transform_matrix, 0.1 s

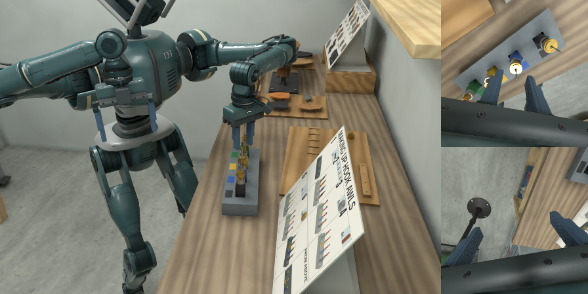R 428 -217 1115, 14 0 -99, 26 97 4, 110. L 458 108 990, 0 0 -100, 2 -100 0, 36. Base. Camera 1298 -543 1565, -72 49 -48, 57 82 -2
right matrix: -0.956 0.257 0.142 0.428 0.260 0.966 -0.001 -0.217 -0.137 0.035 -0.990 1.115; gripper: 0.110
left matrix: 1.000 0.019 0.001 0.458 0.019 -1.000 -0.002 0.108 0.001 0.002 -1.000 0.990; gripper: 0.036
base: 0.000 0.000 0.000

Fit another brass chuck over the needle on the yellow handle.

right matrix: -0.956 0.257 0.142 0.428 0.260 0.966 -0.001 -0.217 -0.137 0.036 -0.990 1.115
left matrix: 0.999 0.054 0.002 0.457 0.054 -0.999 -0.001 0.131 0.001 0.002 -1.000 1.009; gripper: 0.040
